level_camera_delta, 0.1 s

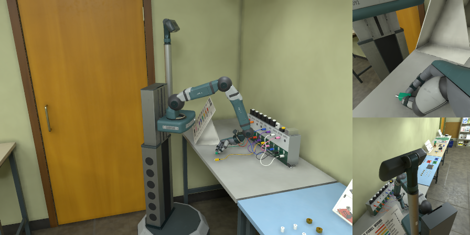R 258 792 1742, -63 63 -44, -47 14 87, 0, tips 15 38 123, 16 58 124, 6 45 63. Base. Camera 812, -1 30 95, 100 3 0

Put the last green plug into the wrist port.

R508478502490505498500t502519492i503480491m500501498 B500500500
